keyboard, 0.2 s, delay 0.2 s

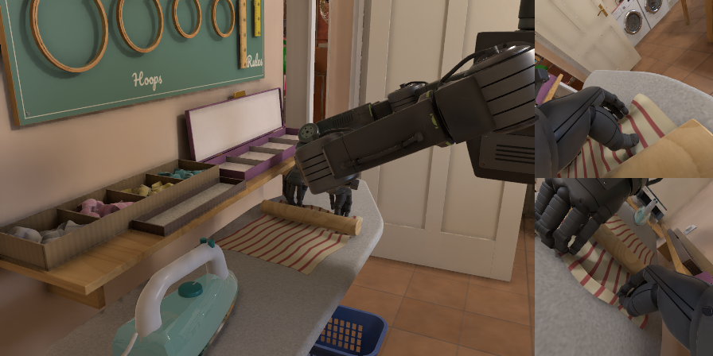R 91 474 1247, -2 100 -4, -50 -4 -87, 0, tips 11 43 100, 18 47 105, 0 47 105, -10 41 103, -24 42 92. L 196 474 1150, 1 100 2, -50 2 -86, 36, tips 13 -15 104, 18 -63 105, 3 -64 105, -11 -64 102, -23 -65 92. Base. Camera 1366, 0 30 95, 100 0 0

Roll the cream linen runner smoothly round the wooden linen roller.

L> a2 f1 s1 x35 thumb 0 -6 -2 index 0 4 -1 middle 0 3 -1 ring 0 2 0 little 0 2 0
